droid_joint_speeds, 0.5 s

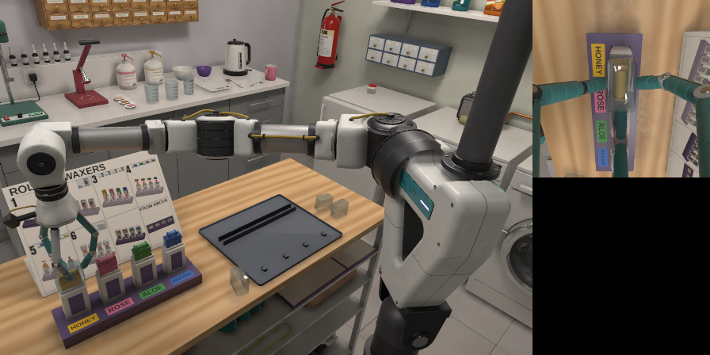R joints 83 22 -71 41 -107 95 -76, 721 -190 168, 0 -1 -100, 5 -100 1, 34, tips 0 -25 198, 21 11 199, -19 11 198. Torso joints 441. Base. Camera 395 517 811, -13 -86 -49, -99 11 6

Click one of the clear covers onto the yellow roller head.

[-0.01, 0.00, 0.00, -0.01, 0.00, -0.02, -0.01, 0.89, 0.000, 0.000, 0.000, 0.000, 0.000, 0.000, 0.000, 0.000, 0.000, 0.000, 0.000, 0.000, 0.000]
